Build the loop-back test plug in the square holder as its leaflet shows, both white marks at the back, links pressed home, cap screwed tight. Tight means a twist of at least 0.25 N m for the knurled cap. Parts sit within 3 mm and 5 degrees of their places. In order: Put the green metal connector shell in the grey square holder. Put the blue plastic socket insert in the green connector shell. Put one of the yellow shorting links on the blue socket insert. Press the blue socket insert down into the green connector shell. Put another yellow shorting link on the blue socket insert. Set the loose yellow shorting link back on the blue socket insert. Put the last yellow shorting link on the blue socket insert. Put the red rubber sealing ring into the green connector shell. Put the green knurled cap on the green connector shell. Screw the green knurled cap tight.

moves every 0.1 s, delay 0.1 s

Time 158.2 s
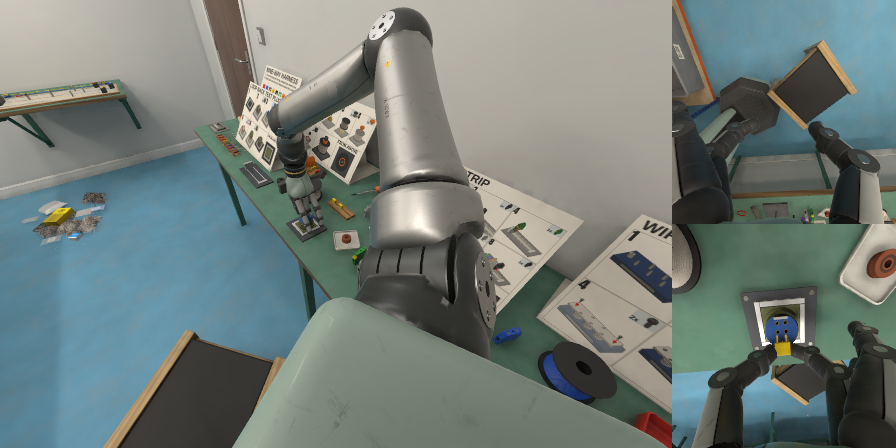C543 R469629399501600498559497420008t500485643i523578645m500511645r477587642e521516362 L390594243500600500454500589057t500538645i523398630m500464646r477401633e398499171 E437543

R501503500
R502504500
R502505500
R502506501
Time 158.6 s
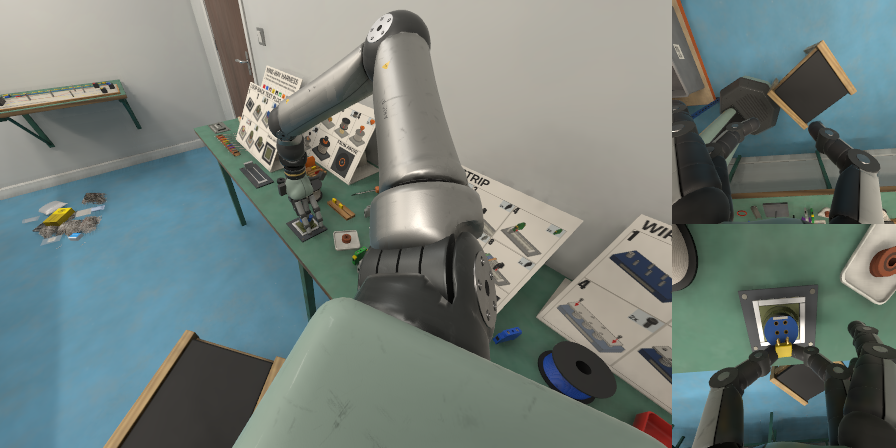C543 R469630399501600498560497420007t500487643i523578645m500511645r477587642e520517362 L390594243500600500454500589057t500538645i523398630m500464646r477401633e398499171 E437543

hold
Rt500502500m500497499
Rt500498501i500504498m500502501r500504497
Ri500508496r500506496
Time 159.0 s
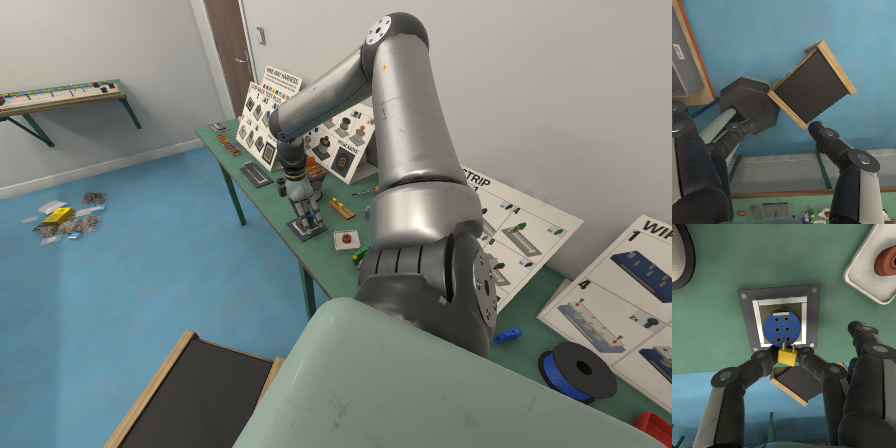C543 R469632399501600498560497420000t500490642i523578645m500505642r477587642e520517362 L390594243500600500454500589057t500538645i523398630m500464646r477401633e398499171 E437543

Ri500509495r500507495
Rt500501500m500499500r500507495
Rt500503500i500503499m500497500r500504497
R502500499i500500501m500496499r500502498
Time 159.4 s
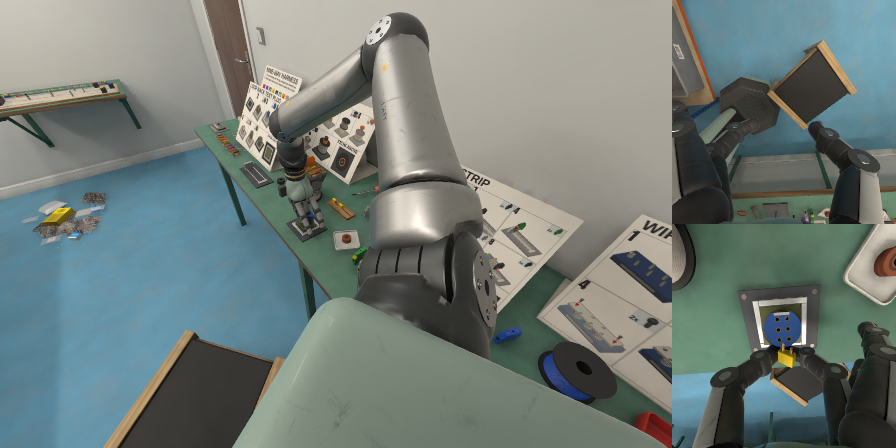C543 R469632399501600498560497420000t500489643i523586640m500505643r477591639e520517362 L390594243500600500454500589057t500538645i523398630m500464646r477401633e398499171 E437543

R500500497t500504499i500497502m500495499r500501499
R498499497i500495503m500494498r500500499
R496497496t500503499m500497499r500501499
R496496493t500500501i500496502m500503502r500502499
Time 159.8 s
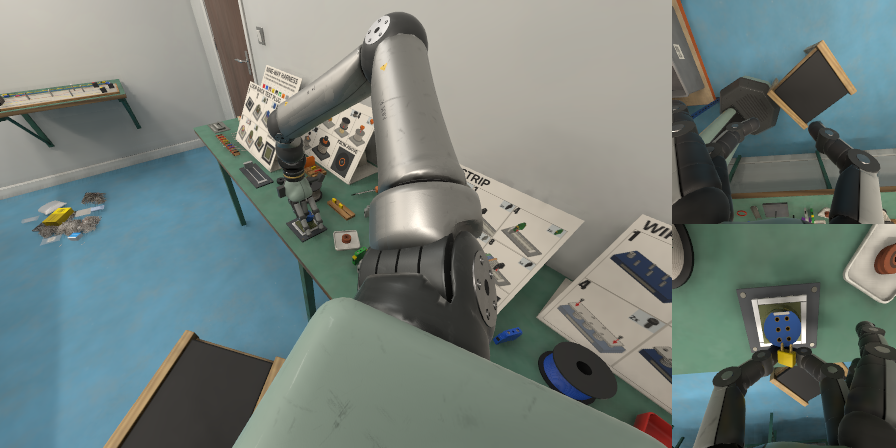C543 R468632398502600498560497420000t500490643i523584642m500502642r477588641e520517362 L390594243500600500454500589057t500538645i523398630m500464646r477401633e398499170 E437543

R496495490t500496502i500501499m500509504r500505496
R499494489i500509495r500510493
R502495487i500514492m500507503r500511492
R507497483t500498501i500513491
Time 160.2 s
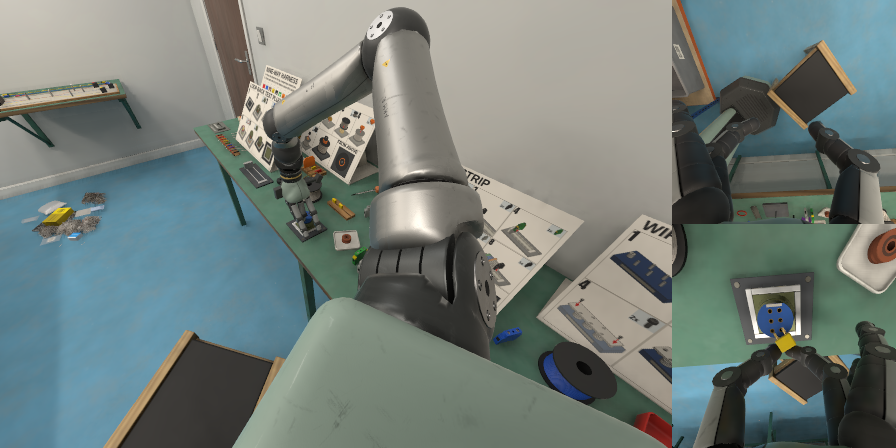C543 R467630394502600498560497420004t500488644i523587641m500509646r477591639e520516361 L390594243500600500454500589057t500538645i523398630m500464646r477401633e398499171 E437543

R511499480i500510492r500505496
R515501479i500508493m500501500r500504496
R518503479i500507495r500505496
R518506478
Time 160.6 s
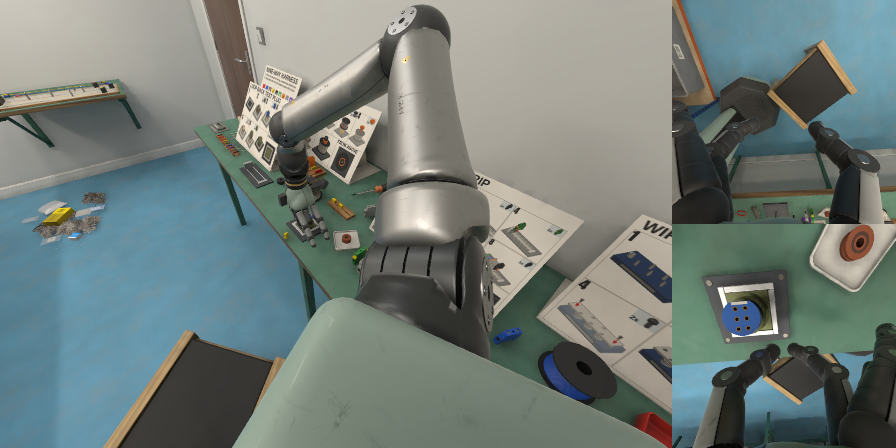C543 R472630386501600498560498420008t500486645i523600631m500512647r477598633e527515361 L390594243500600500454500589057t500538645i523398630m500464646r477401633e398499171 E437543

R518508477
R517510480
R515511484i500501499
R512512488
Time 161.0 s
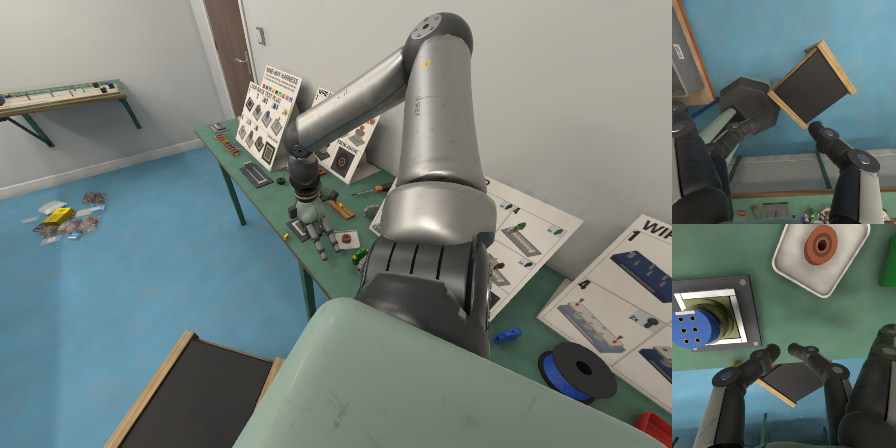C543 R479635378501600498560498420008t500486645i523601630m500512647r477602630e535517361 L390594243500600500454500589057t500538645i523398630m500464646r477401633e398499171 E437543

R509512491
R505511494
R502510496
R500508498
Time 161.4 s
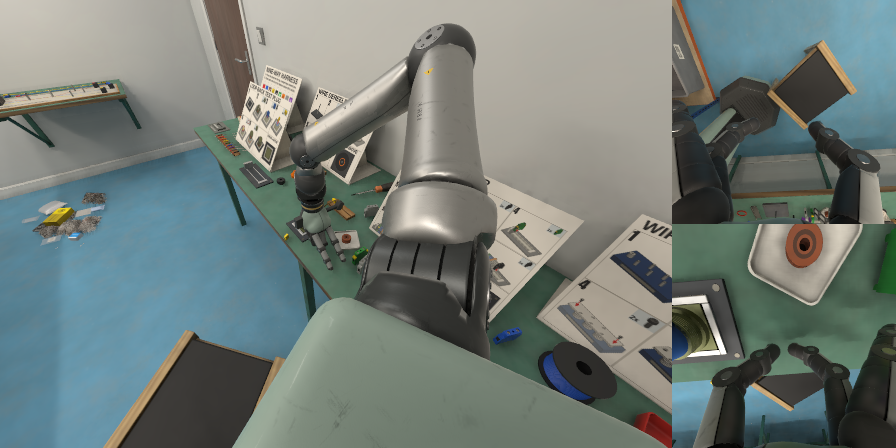C543 R482640375502600498560497420008t500486645i523601630m500512647r477602630e538520361 L390594243500600500454500589057t500538645i523398630m500464646r477401633e398499171 E437543

R501505499
R501502499
hold
hold
R501487499500500501500t500496500m500503500
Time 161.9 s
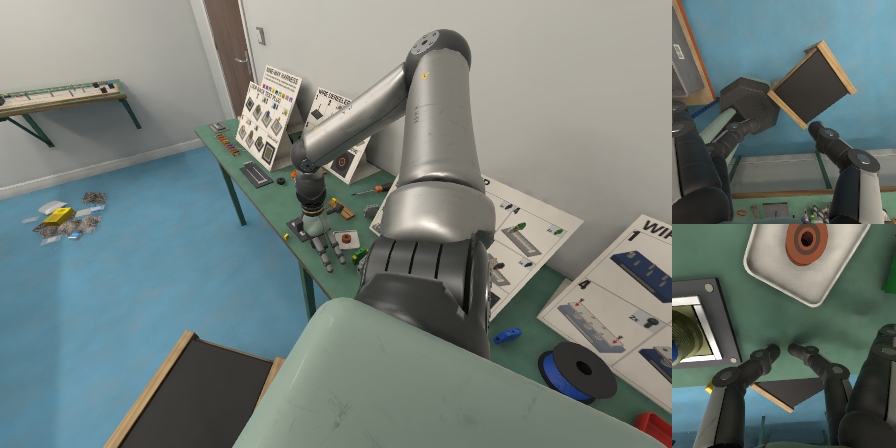C543 R482643375501600498560497420008t500486645i523601630m500512647r477602630e537522362 L390594243500600500454500589057t500538645i523398630m500464646r477401633e398499171 E437543

R501474501500500503500t500491500m500507500e510485491
R500462507499500506500t500489500m500510500
R501458513498500509500t500489500m500512500
R501463525498500511500t500489500m500512500
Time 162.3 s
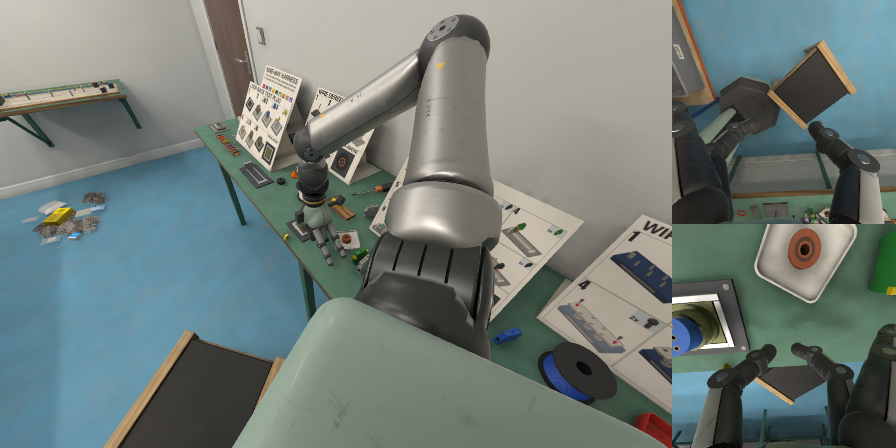C543 R482633376497600497560500420020t500480645i523601630m500517647r477602630e543517358 L390594243500600500454500589057t500538645i523398630m500464646r477401633e398499171 E437543

R499472536498499511500t500488500m500512500
R495484542498499511500t500489500m500510500
R491495541498500510500
R488501534499500508500
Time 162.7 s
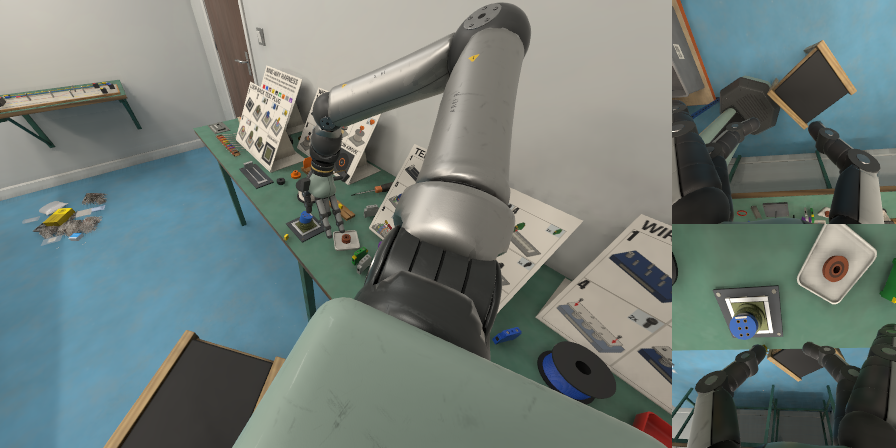C543 R481621391480598494560507420046t500468645i523601630m500531647r477602630e550515355 L390594243500600500454500589057t500538645i523398630m500464646r477401633e398499171 E437543

R488502524500500505500
R493501511
hold
hold
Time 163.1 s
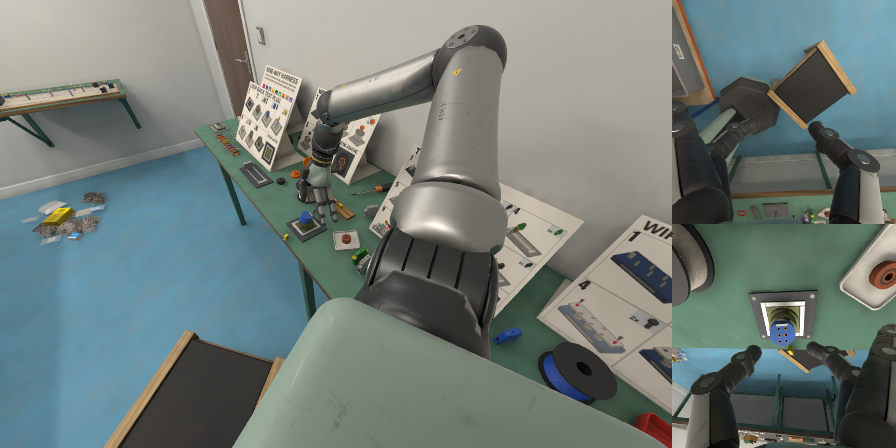C543 R476622402473596492559511420053t500464645i523601630m500534647r477602630e548520358 L390594242500600500454500589057t500538645i523398630m500464646r477401633e398499170 E437543

hold
R500506499
R499513499499500500500
R499516499
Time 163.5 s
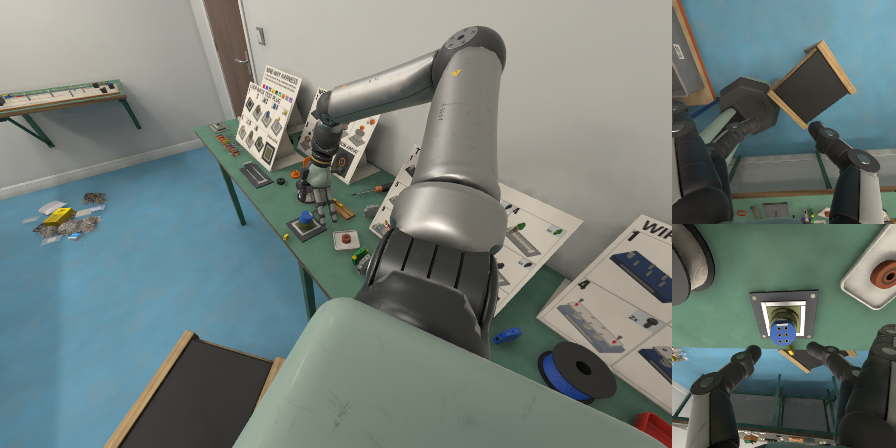C543 R476623402472596493559511420053t500464645i523601630m500534647r477602630e547521359 L390594243500600500454500589057t500538645i523398630m500464646r477401633e398499171 E437543

R498515499499499501500
R497513497
R498510497500500500500
R499506497
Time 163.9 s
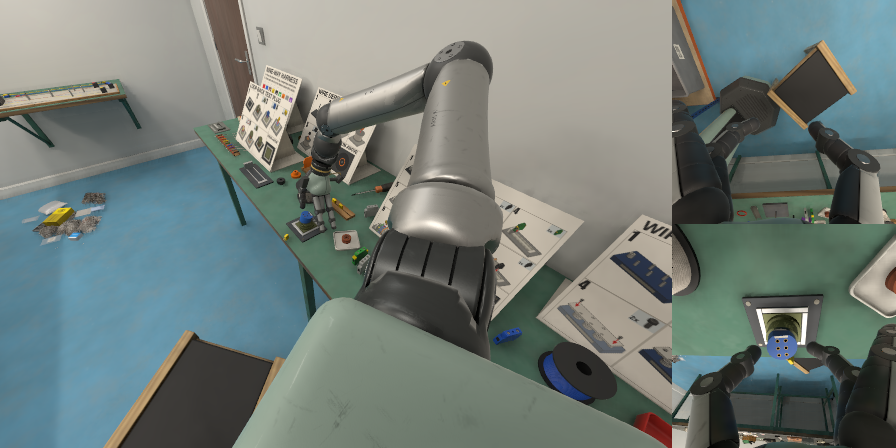C543 R475630402472595491560510421053t500464645i523601630m500534647r477602630e546526361 L390594243500600500454500589057t500538645i523398630m500464646r477401633e398499170 E437543

R500504498
hold
hold
hold
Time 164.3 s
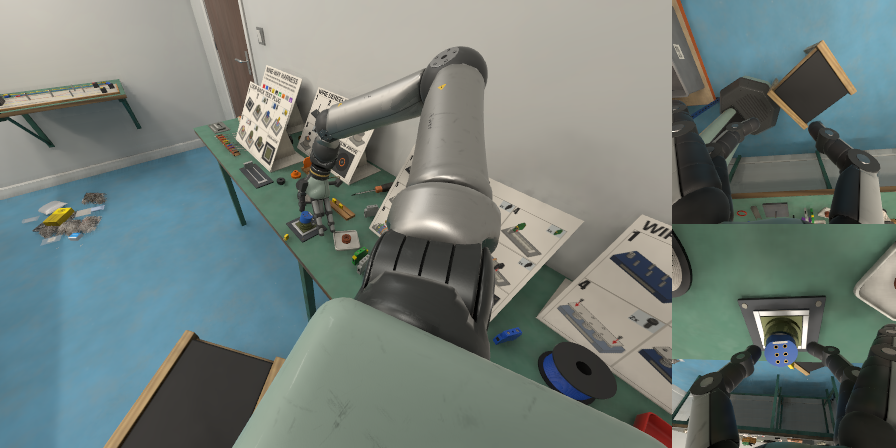C543 R474633401472596491560510420053t500464645i523601630m500534647r477602630e545527362 L390594243500600500454500589057t500538645i523398630m500464646r477401633e398499170 E437543

Rt500504500i500501499m500496500
R500499498t500507500m500493500
Rt500510500m500490500
Rt500512500m500489500
Rt500503499m500496499
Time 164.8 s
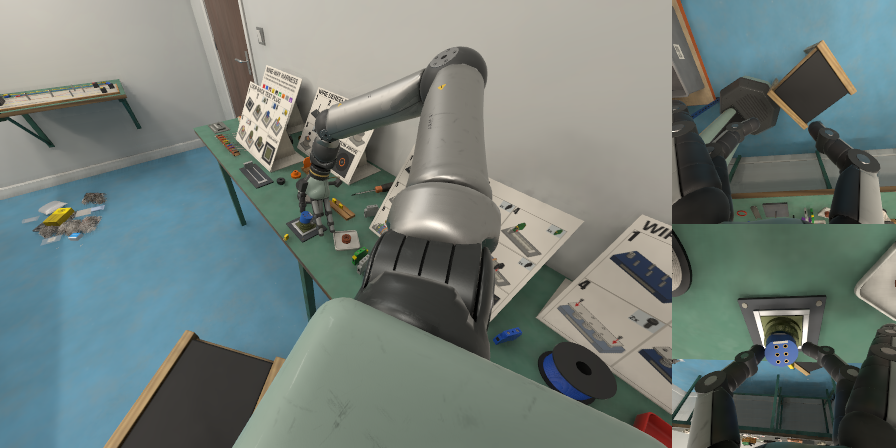C543 R474633401472596491560510420039t500470645i523601631m500527647r477602630e545527362 L390594243500600500454500589057t500538645i523398630m500464646r477401633e398499171 E437543

Rt500505498i500499501m500492497r500497503
Rt500509496i500496503m500485494r500494505
Rt500511496i500493506m500484494r500494505
Rt500514497i500493505m500483495r500494505
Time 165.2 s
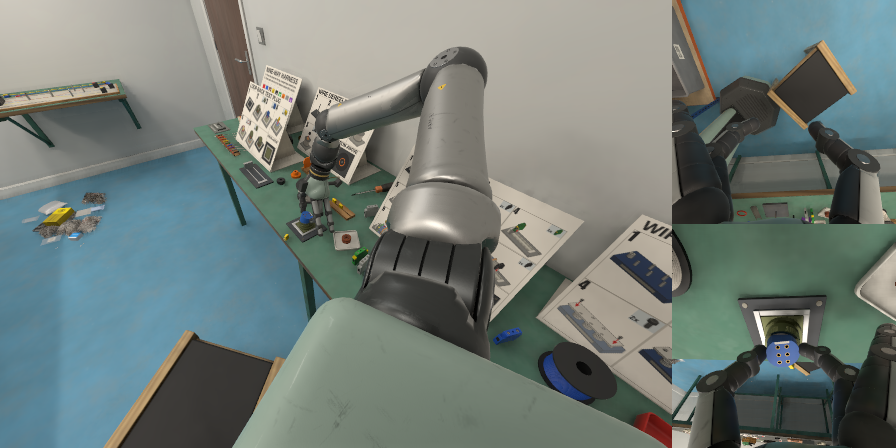C543 R474633401472596491560510420034t500472644i523598633m500523646r477599633e545527362 L390594243500600500454500589057t500538645i523398630m500464646r477401633e398499170 E437543

Ri500494505r500494505
Rt500513497i500493505r500493505
Ri500493504
Ri500496503m500482494
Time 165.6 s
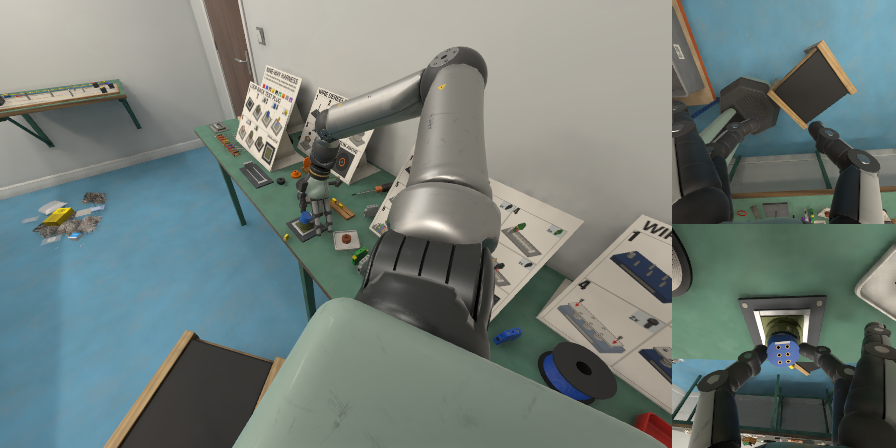C543 R474633401472596491560510420033t500473645i523590639m500524646r477591638e545527362 L390594243500600500454500589057t500538645i523398630m500464646r477401633e398499170 E437543

R501498499i500497502r500496502
R502497499i500496502r500496503
R502496499500500499500i500499500r500495503
R501494499501500498500i500499500
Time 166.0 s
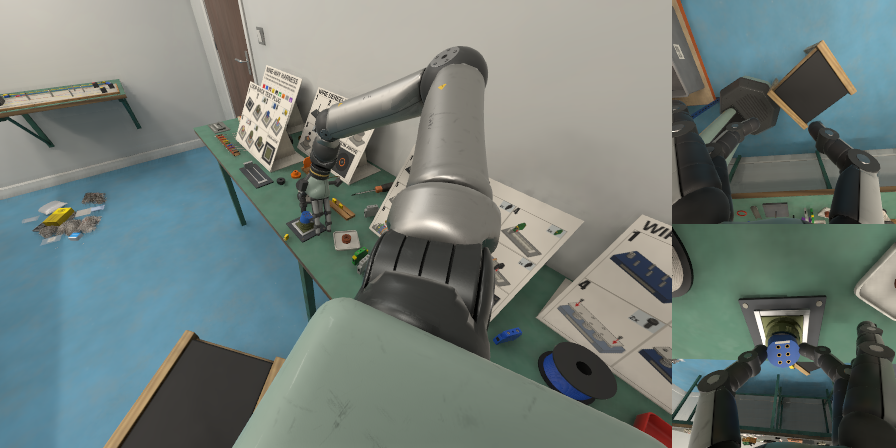C543 R474632402472596491560510420033t500473645i523585642m500524646r477587641e545527362 L390594243500600500454500589057t500538645i523398630m500464646r477401633e398499170 E437543

R499492500501500494500i500498501r500500499
R497491500502501490500i500496502r500499500
R495492499503501487500i500496502r500498501
R495493498503500485500i500497501r500495502
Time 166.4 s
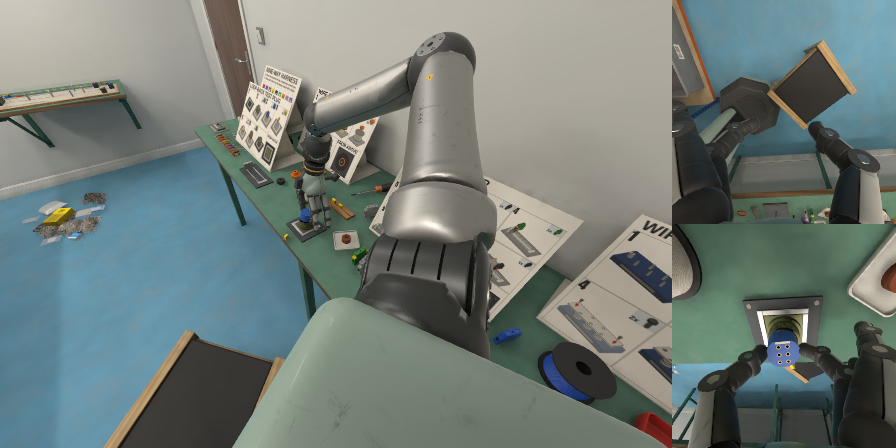C543 R474630402483598493560505420033t500473645i523583643m500524646r477584642e539523362 L390594243500600500454500589057t500538645i523398630m500464646r477401633e398499170 E437543

R496494498502500487500i500497501
R497495498502501490500
R499497498501501494500i500497501r500497501
hold
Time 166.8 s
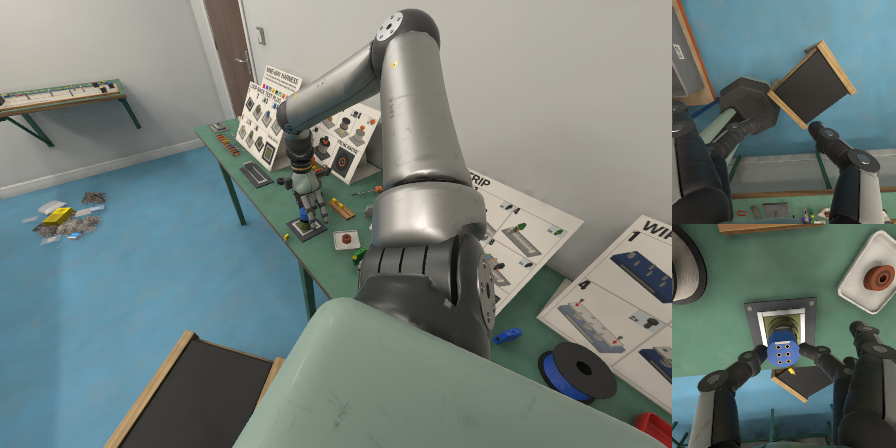C543 R473628402501600496559496420033t500473645i523579644m500524646r477579644e524516361 L390594243500600500454500589057t500538645i523398630m500464646r477401633e398499171 E437543

hold
hold
hold
R499501497505499494500
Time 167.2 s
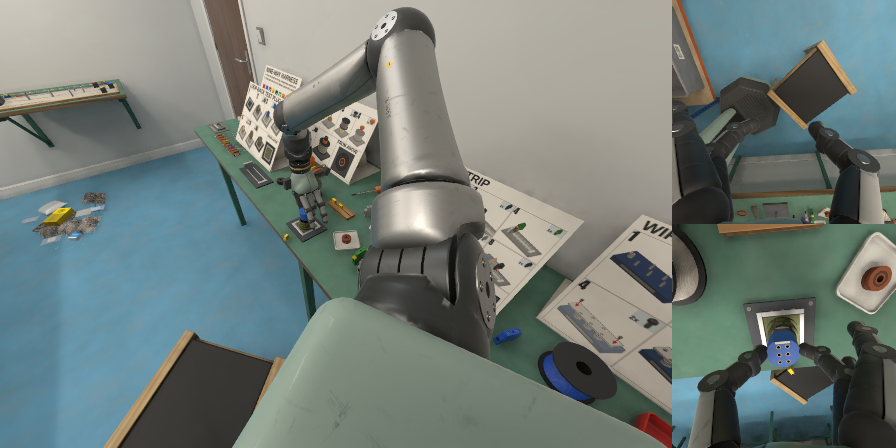C543 R473628402502600496559496420033t500473645i523577645m500524646r477578645e522516361 L390594243500600500454500589057t500538645i523398630m500464646r477401633e398499170 E437543

R498504496509499490500
R498505496506500492500
R499504498
R501503498501500500500
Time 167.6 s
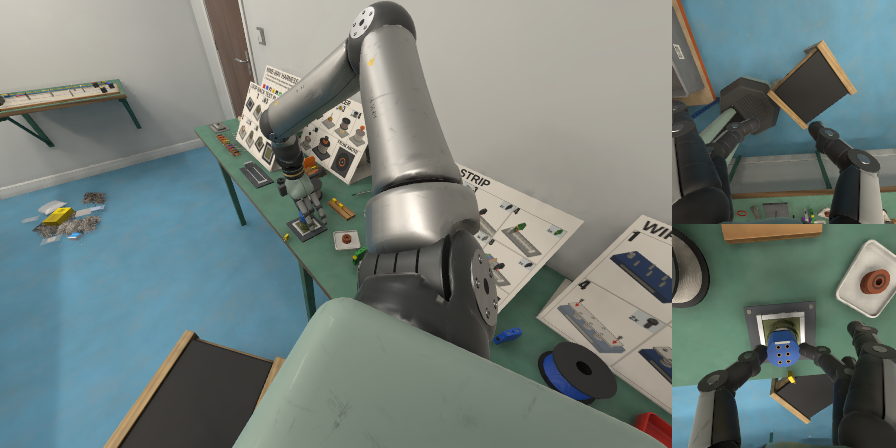C543 R472630401512599504559496420033t500473645i523577645m500524646r477578645e515514361 L390594243500600500454500589057t500538645i523398630m500464646r477401633e399499171 E437543

R500500498
R499498497
hold
R500500498498500502500
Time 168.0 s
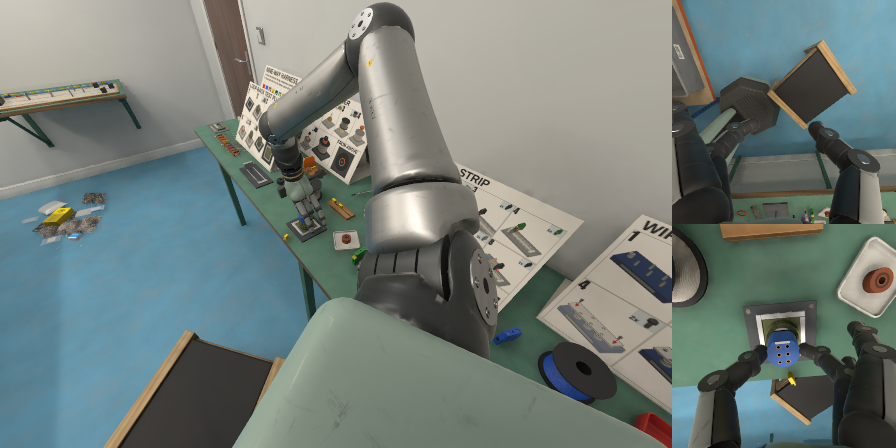C543 R471631401512599504559497420033t500473645i523577645m500524646r477578645e514515360 L390594243500600500454500589057t500538645i523398630m500464646r477401633e398499171 E437543

R501500499496500505500
R503501501495500507500
R504501501495500507500
R503502500
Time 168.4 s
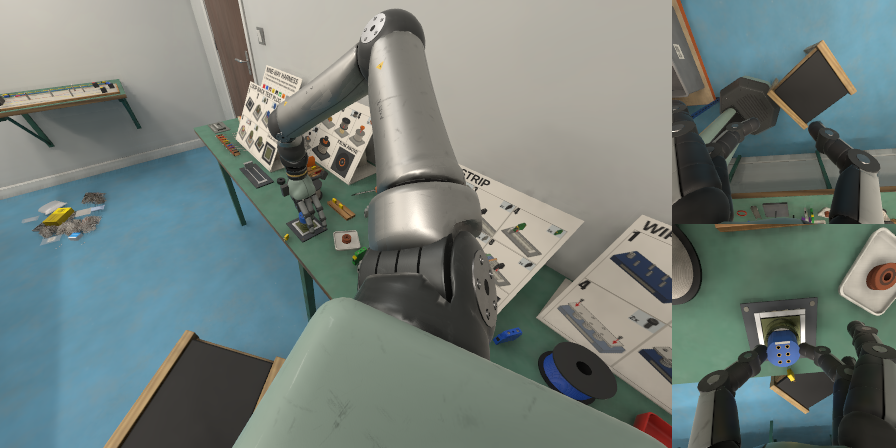C543 R472632401504600498560496420033t500473645i523577645m500524646r477578645e518516362 L390594243500600500454500589057t500538645i523398630m500464646r477401633e398499171 E437543

R501503499499500501500
R500505498
R500504498
R501502499
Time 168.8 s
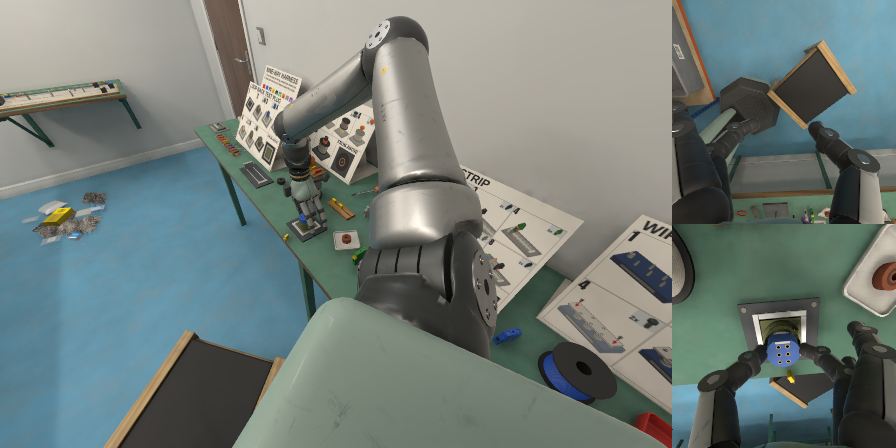C543 R472634401502600496560496420033t500473645i523577645m500524646r477578645e520518363 L390594243500600500454500589057t500538645i523398630m500464646r477401633e398499171 E437543

hold
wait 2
Rt500510497m500487496
Rt500503499m500495499
Rt500499500m500501500
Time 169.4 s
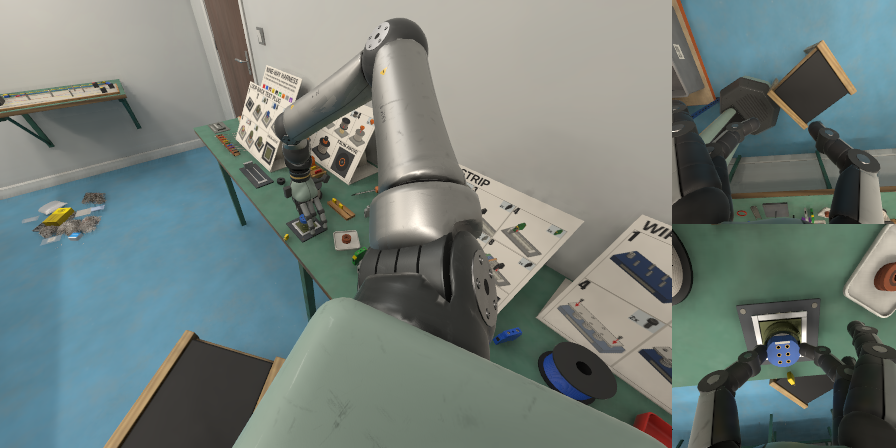C543 R472634401502600497560496420033t500473645i523577645m500524646r477578645e520519363 L390594243500600500454500589057t500538645i523398630m500464646r477401633e398499171 E437543

hold
Rt500499500
Rt500499500m500501500
Rt500497500i500502499m500503500r500502499
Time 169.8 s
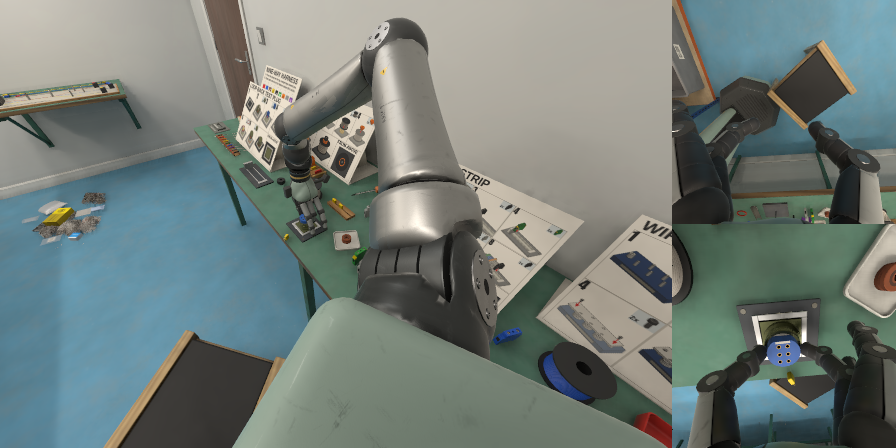C543 R472634401502600497560496420037t500471645i523577645m500526646r477578645e520519363 L390594243500600500454500589057t500538645i523398630m500464646r477401633e398499171 E437543

Rt500493500i500509495m500507500r500509495
Rt500494500i500514492r500514493
Rt500496500i500518489r500518489
Ri500515491r500514491
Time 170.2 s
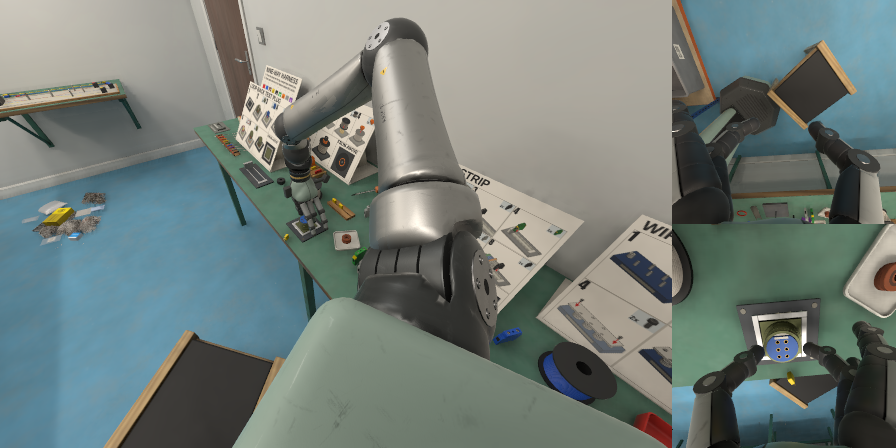C543 R472634401502600497560496420047t500467645i523584641m500531646r477585641e520519363 L390594243500600500454500589057t500538645i523398630m500464646r477401633e398499171 E437543

Ri500509494r500511492
Ri500507495r500507494
hold
Rr500502498
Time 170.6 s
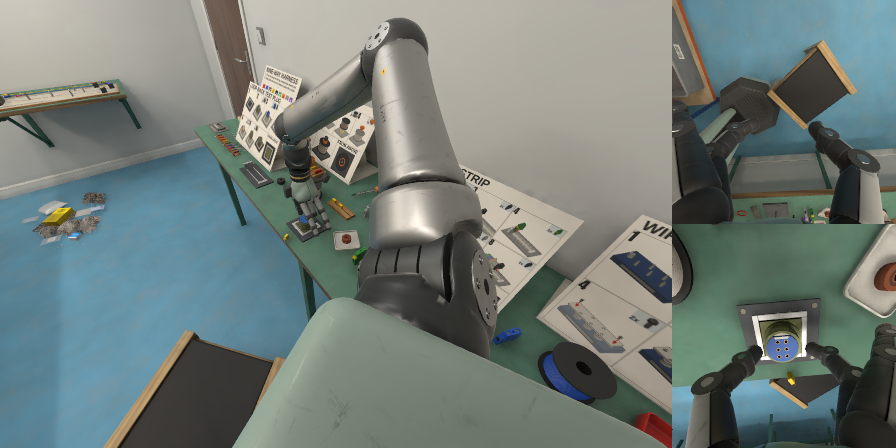C543 R472634401502600497560496420050t500465645i523599632m500533646r477600631e520519363 L390594243500600500454500589057t500538645i523398630m500464646r477401633e398499171 E437543

Rr500502499
hold
R500497499t500501500m500499500
R500487499t500505500m500495500
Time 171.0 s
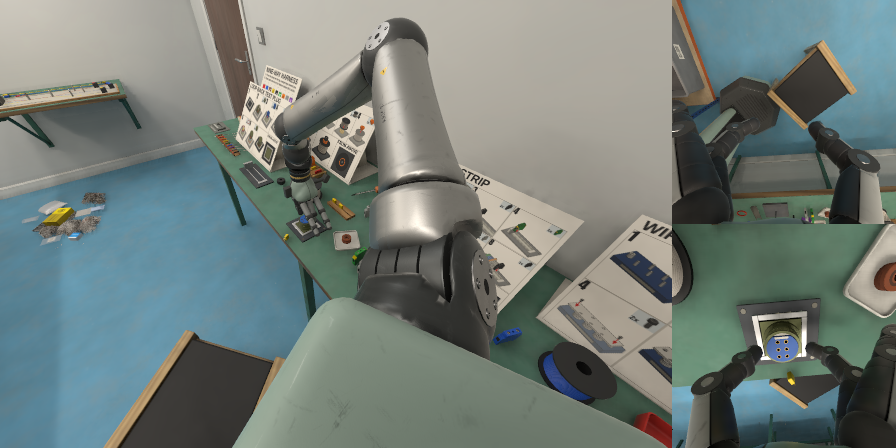C543 R472634401502600497560496420050t500465645i523602630m500533646r477603629e520519363 L390594243500600500454500589057t500538645i523398630m500464646r477401633e398499171 E437543

R502479500t500508500m500492500
R511482506t500511500m500489500
R522491514501500500500t500501500m500498500
R533496523501500501500t500506499i500499501m500492498r500498501
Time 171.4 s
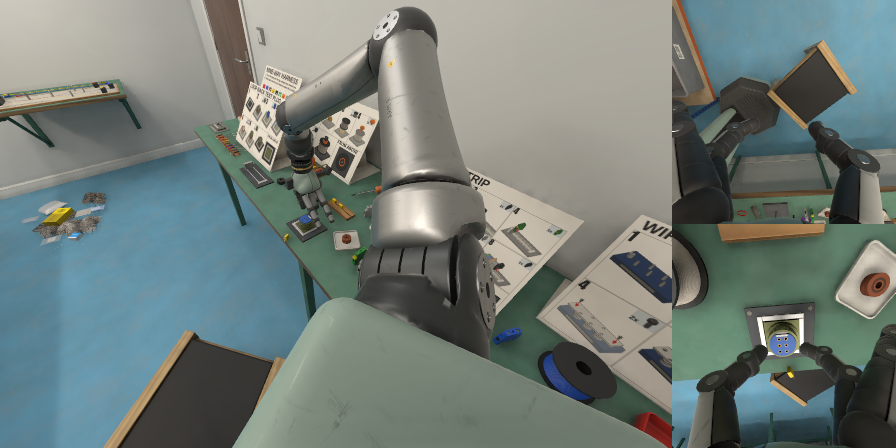C543 R475628404502600497560496420034t500473645i523602630m500524646r477603629e523516361 L390594243500600500454500589057t500538645i523398630m500464646r477401633e398499171 E437543

R541497530501500501500t500501500i500500499m500499500r500500499
R543497530502500501500t500504500m500496500r500501499
R542496528t500504500m500498501
R534496523t500500501m500500501r500501500
